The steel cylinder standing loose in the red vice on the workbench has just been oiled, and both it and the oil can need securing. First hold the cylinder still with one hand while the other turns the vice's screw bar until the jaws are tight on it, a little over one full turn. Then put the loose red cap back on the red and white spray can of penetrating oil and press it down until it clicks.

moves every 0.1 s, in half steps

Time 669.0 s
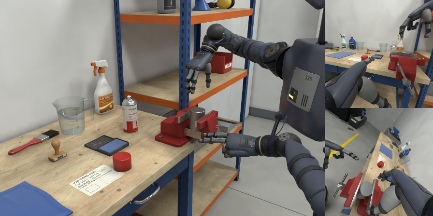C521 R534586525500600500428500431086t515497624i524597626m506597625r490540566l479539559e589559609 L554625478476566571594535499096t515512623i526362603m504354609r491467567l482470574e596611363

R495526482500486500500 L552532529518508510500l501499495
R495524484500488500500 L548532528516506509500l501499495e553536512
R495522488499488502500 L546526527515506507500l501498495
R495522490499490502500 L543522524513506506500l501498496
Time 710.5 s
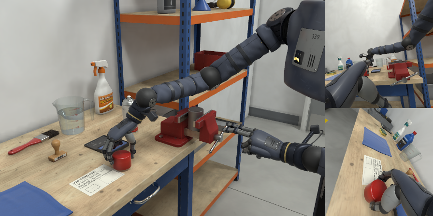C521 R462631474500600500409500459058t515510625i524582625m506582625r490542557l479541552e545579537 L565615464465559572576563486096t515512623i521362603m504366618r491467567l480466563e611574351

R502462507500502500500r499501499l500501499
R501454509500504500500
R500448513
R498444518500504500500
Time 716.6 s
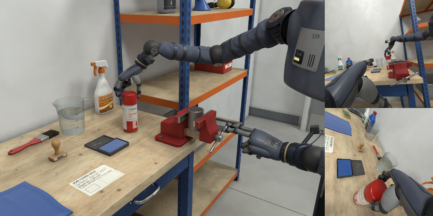C521 R462601550500600500401500483058t515510625i524582625m506582625r489542556l478542551e559565583 L565615464465559572576563486096t515512623i521362603m504366618r491467567l480466563e611574351

hold
hold
hold
R500506500
R501512498
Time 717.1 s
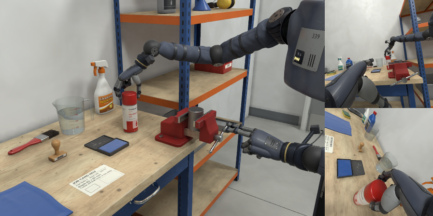C521 R462601550500600500401500483058t515510625i524582625m506582625r489542556l478542551e559565583 L565615464465559572576563486096t515512623i521362603m504366618r491467567l480466563e611574351

R501518498
R500522500
R500528500
R500530500
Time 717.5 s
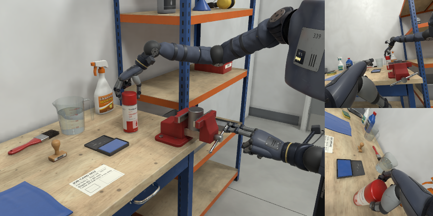C521 R462602550499600500401499483058t515509624i524582625m506582625r489542556l478542551e559566583 L565615463464559572576563486096t515512623i521362603m504366618r491467567l480466563e611574351

R500532500
R500534500
R502536501
hold
R501536503
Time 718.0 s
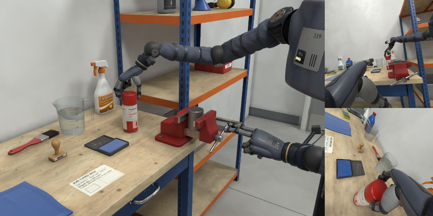C521 R462602550498600500401498484058t515509624i524582625m506582625r489542556l478542551e560566583 L566615463464559572576563486096t515512623i521362603m504366618r491467567l480466563e611574351

R501538503
hold
hold
R502540501
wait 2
R502528501t501522497i499490499m500490498
R502516501t500502500i500499500m500499500
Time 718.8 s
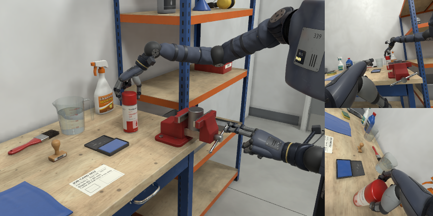C521 R462602550498600500401498484058t515509624i524582625m505582625r489542556l478542551e560566583 L566615463464559572576563486096t515512623i521362603m504366618r491467567l480466563e611574351

R500508500t500498500i500501500m500501500
R502502501t500497500i500502500m500502500
R502494501t500497500i500503500m500503500
R502488501t500494500i499506500m500507500r500499502l500499501
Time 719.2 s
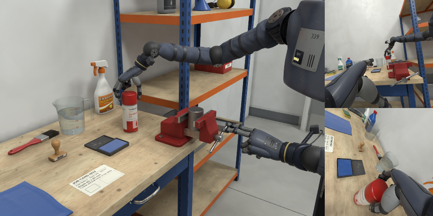C521 R462602550500600500401500483064t515506624i525585625m505585624r489542556l478542551e560566583 L565615464465559572576563486096t515512623i521362603m504366618r491467567l480466563e611574351

R502482501t500488500i499516500m501515501r500499504l500499504
R500478500t500483498i499517500m501520500l500499503
R501470498m501515500r500499506l501499505
R503460499i500506499
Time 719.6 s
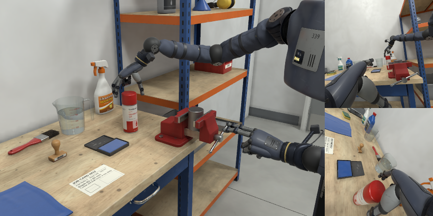C521 R462598550500600500401500483096t515491624i524602625m506602625r490541560l478540554e559564584 L565615464465559572576563486096t515512623i521362603m504366618r491467567l480466563e611574351

R508452496t500498500r500499505l500500503
R513448493r500500502l500500502
R520450489r500500502
R523452486
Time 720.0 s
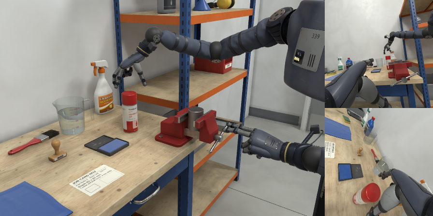C521 R465587549500600500401500483096t515487623i524606624m506606625r490540565l478540558e558561585 L565615464465559572576563486096t515512623i521362603m504366618r491467567l480466563e611574351

R527454481l501500501
R533458481
R538464478l500499501
R541472475l500499501
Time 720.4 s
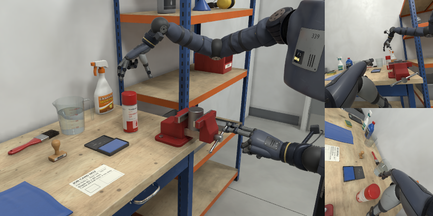C521 R471578544500600500401500483096t515487623i524606624m506606625r490540566l479539559e559559587 L565615464465559572576563486096t515512623i521362603m504366618r491467567l480466563e611574351

R542478473
R539484475
R537488476
R536492478
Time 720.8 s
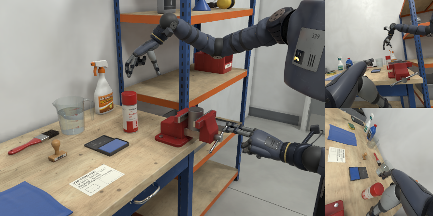C521 R479574539500600500401500483096t515487623i524606624m506606625r490540566l479539560e561558589 L565615464465559572576563486096t515512623i521362603m504366618r491467567l480466563e611574351

R533494481
R528498486
R518500489
R511500491
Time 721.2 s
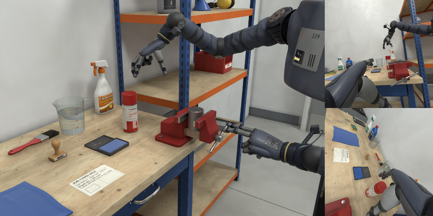C521 R486573535500600500401500483096t515487623i524606624m506606625r490540566l479539560e563558590 L565615464465559572576563486096t515512623i521362603m504366618r491467567l480466563e611574351

R506500495
hold
hold
hold
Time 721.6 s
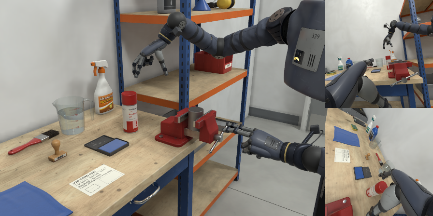C521 R487573535500600500401500483096t515487623i524606624m506606625r490540566l479539560e563558590 L565615464465559572576563486096t515512623i521362603m504366618r491467567l480466563e611574351

hold
hold
hold
hold
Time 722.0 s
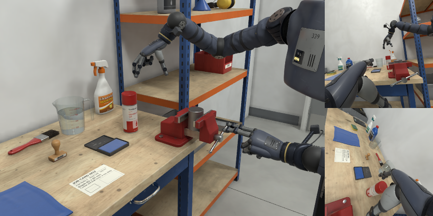C521 R487573535500600500401500483096t515487623i524606624m506606625r490540566l479539560e563558590 L565615464465559572576563486096t515512623i521362603m504366618r491467567l480466563e611574351

hold
hold
hold
hold
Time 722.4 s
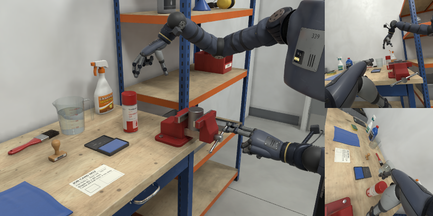C521 R487573535500600500401500483096t515487623i524606624m506606625r490540566l479539560e563558590 L565615464465559572576563486096t515512623i521362603m504366618r491467567l480466563e611574351

done
